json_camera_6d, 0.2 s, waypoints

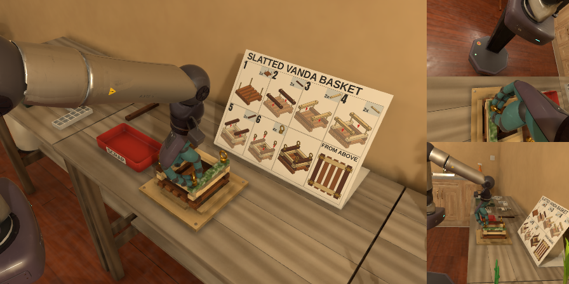R -47 80 805, 45 61 65, -87 46 16, 13, tips 15 33 124, 24 61 125, 6 62 125, -10 43 56, -22 42 51. Base. Camera 672, -1 -79 -61
{"arm": {"position": [-0.047, 0.080, 0.805], "rotation": [0.204, 0.639, -0.742, -0.871, 0.464, 0.160], "gripper": 0.013, "thumb": [0.015, 0.033, 0.124], "index": [0.024, 0.061, 0.125], "middle": [0.006, 0.062, 0.125], "ring": [-0.010, 0.043, 0.056], "little": [-0.022, 0.042, 0.051]}, "base": [0.000, 0.000, 0.000]}

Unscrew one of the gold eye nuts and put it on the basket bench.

{"arm": {"position": [-0.048, 0.077, 0.804], "rotation": [-0.342, 0.618, -0.708, -0.823, 0.167, 0.543], "gripper": 0.036, "thumb": [0.015, 0.022, 0.124], "index": [0.023, 0.072, 0.125], "middle": [0.005, 0.073, 0.125], "ring": [-0.010, 0.040, 0.061], "little": [-0.021, 0.040, 0.056]}, "base": [0.000, 0.000, 0.000]}
